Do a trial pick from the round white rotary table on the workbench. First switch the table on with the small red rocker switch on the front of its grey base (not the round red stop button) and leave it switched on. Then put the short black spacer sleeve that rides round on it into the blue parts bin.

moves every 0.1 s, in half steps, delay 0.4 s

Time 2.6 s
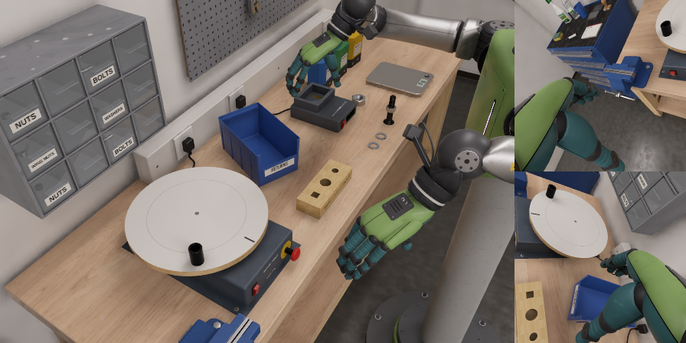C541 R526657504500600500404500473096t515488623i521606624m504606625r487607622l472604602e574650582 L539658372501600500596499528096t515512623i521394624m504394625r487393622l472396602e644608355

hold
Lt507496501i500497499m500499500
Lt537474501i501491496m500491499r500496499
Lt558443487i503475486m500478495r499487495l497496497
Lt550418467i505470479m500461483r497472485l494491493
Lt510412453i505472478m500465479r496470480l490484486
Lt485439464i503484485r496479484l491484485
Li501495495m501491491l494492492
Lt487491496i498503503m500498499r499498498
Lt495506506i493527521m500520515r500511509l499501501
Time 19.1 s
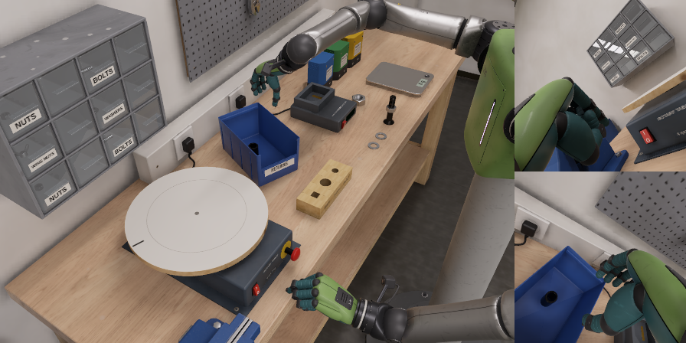C541 R495685539495600507434491574058t515510625i521583626m504584625r488584622l472585609e573643580 L506715392417548530545588483000t521456580i517452625m506457574r490460566l478461560e610656346

hold
hold
hold
hold
hold
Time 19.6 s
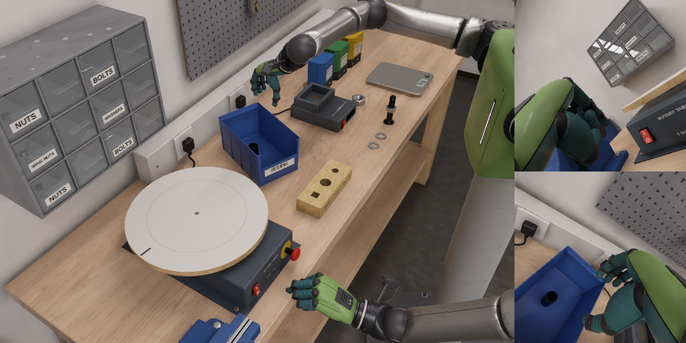C541 R495685539495600507434491574058t515510625i521583626m504584625r488584622l472585609e573643580 L506715392417548530545588483000t521456580i517452625m506457574r490460566l478461560e610656346

hold
hold
hold
hold
hold
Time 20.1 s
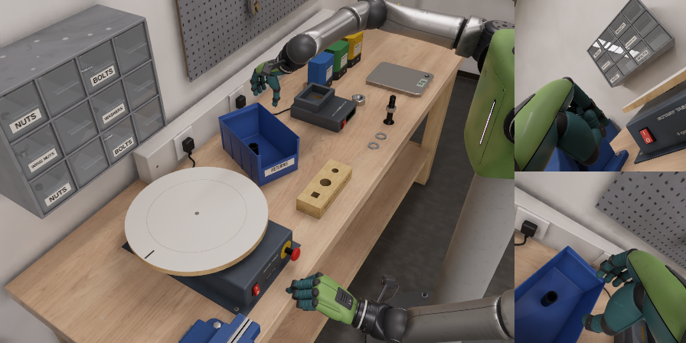C541 R495685539495600507434491574058t515510625i521583626m504584625r488584622l472585609e573643580 L506715392417548530545588483000t521456580i517452625m506457574r490460566l478461560e610656346

done
